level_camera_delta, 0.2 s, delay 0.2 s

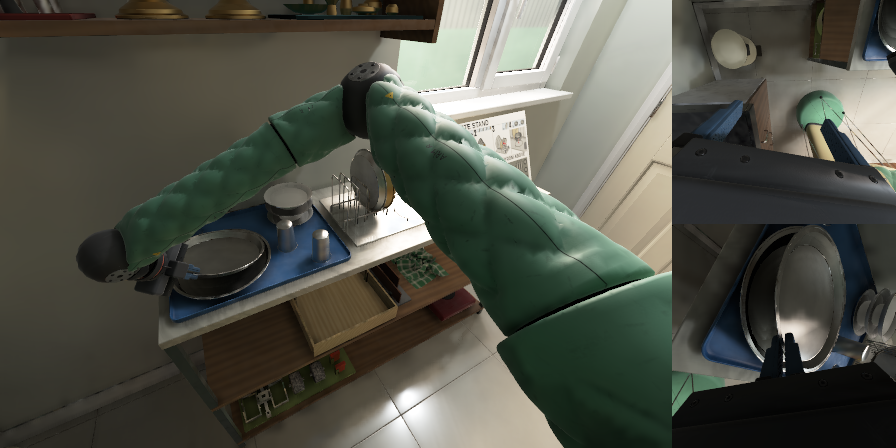R -340 491 435, 14 82 55, 20 -57 80, 5. L -589 262 180, 0 100 0, 98 0 21, 110. Base. Camera 572, 0 62 79, 100 -1 0

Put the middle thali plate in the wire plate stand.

R499480500500500500495 L500500500 B500500500
